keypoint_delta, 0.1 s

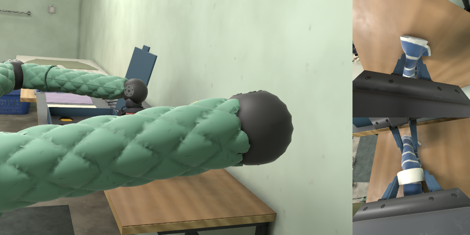R -43 437 1192, -34 72 60, 87 0 50, 63. L -90 459 1286, 11 97 -23, 90 0 45, 29. Camera 476, 3 24 97, 99 -11 0

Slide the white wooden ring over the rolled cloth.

R497497507505503499497503494 L500500500496500498504500502
